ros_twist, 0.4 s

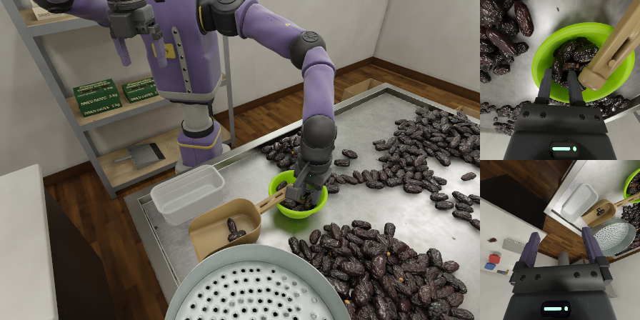R 323 58 342, 0 0 -100, 0 100 0, 68. L 362 412 53, 3 2 -100, -50 -87 -3, 25. Camera 792 362 536, -72 -19 -66, -21 98 -4

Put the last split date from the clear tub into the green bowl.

right_twist: {linear: {x: 0.000, y: 0.000, z: 0.000}, angular: {x: 0.00, y: 0.00, z: 0.00}}
right_gripper: {position: 0.068}
left_twist: {linear: {x: -0.001, y: 0.000, z: 0.008}, angular: {x: 0.00, y: 0.00, z: 0.00}}
left_gripper: {position: 0.025}
